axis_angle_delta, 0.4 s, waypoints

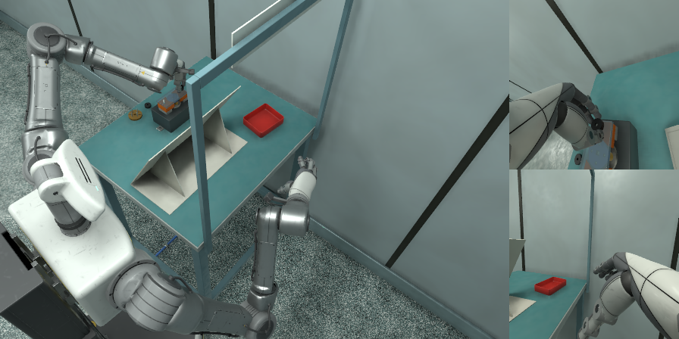R 645 -168 164, 34 63 -70, 89 2 45, 104, tips 9 -10 133, 25 112 135, 7 113 135, -11 113 131. L 670 415 134, 0 0 -100, -74 -67 0, 19, tips 16 -32 134, 26 -67 135, 6 -68 136, -11 -44 69. Base. Camera -19 -591 1220, 45 39 -80, 70 -71 5

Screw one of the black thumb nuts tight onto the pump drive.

right position: 0.0 0.1 0.0; thumb: 0.0 0.0 0.0; index: 0.0 0.0 0.0; ring: 0.0 0.0 0.0
left position: -0.1 0.0 -0.1; rotation: -0.01 0.00 -1.00 39.1; gripper: 0.3; thumb: 0.1 -1.3 -0.3; index: -0.2 0.7 -0.2; middle: 0.0 0.7 -0.3; ring: 0.0 0.0 -0.5
